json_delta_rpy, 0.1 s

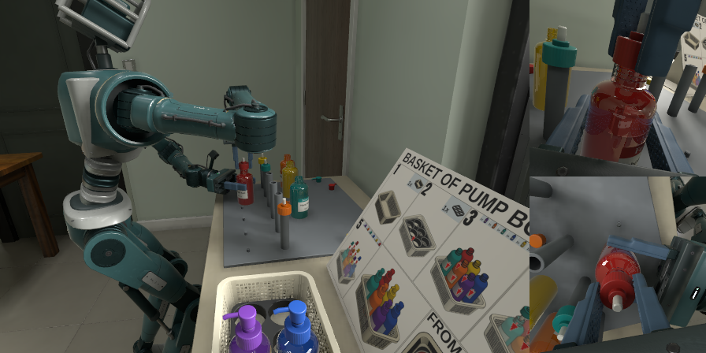R 334 -219 959, 0 0 -100, -85 52 0, 31. L 339 -228 895, 51 -86 0, -86 -51 0, 53. Base. Camera -114 -1010 1241, 52 78 -34, 82 -57 -4

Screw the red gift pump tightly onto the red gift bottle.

{"right": {"position": {"x": 0.2, "y": -0.3, "z": -2.4}, "grip": 0.23}, "left": {"grip": 0.39}}
